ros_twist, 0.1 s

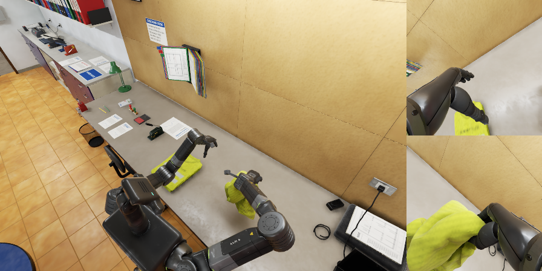R 555 -172 357, 15 1 -99, 99 2 15, 10, tips 16 25 125, 22 51 126, 2 49 126, -13 48 122, -28 87 110. L 608 145 382, 0 0 -100, -100 0 0, 96, tips 15 12 123, 21 -106 124, 4 -106 125, -13 -107 122, -28 -104 102. Base. Camera -106 -433 1359, 55 49 -68, 62 -78 -6

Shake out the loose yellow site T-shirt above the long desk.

right_twist: {linear: {x: -0.015, y: 0.022, z: 0.232}, angular: {x: 0.05, y: -0.48, z: 0.08}}
right_gripper: {position: 0.001}
right_thumb: {thumb_x: 0.000, thumb_y: 0.000, thumb_z: 0.000}
right_index: {index_x: 0.000, index_y: 0.000, index_z: 0.000}
right_middle: {middle_x: 0.000, middle_y: 0.000, middle_z: 0.000}
right_ring: {ring_x: 0.000, ring_y: 0.000, ring_z: 0.000}
right_little: {little_x: 0.000, little_y: 0.000, little_z: 0.000}
left_twist: {linear: {x: 0.000, y: 0.000, z: 0.000}, angular: {x: 0.00, y: 0.00, z: 0.00}}
left_gripper: {position: 0.096}
left_thumb: {thumb_x: 0.000, thumb_y: 0.000, thumb_z: 0.000}
left_index: {index_x: 0.000, index_y: 0.000, index_z: 0.000}
left_middle: {middle_x: 0.000, middle_y: 0.000, middle_z: 0.000}
left_ring: {ring_x: 0.000, ring_y: 0.000, ring_z: 0.000}
left_little: {little_x: 0.000, little_y: 0.000, little_z: 0.000}
cmd_vel: {linear: {x: 0.000, y: 0.000}, angular: {z: 0.00}}
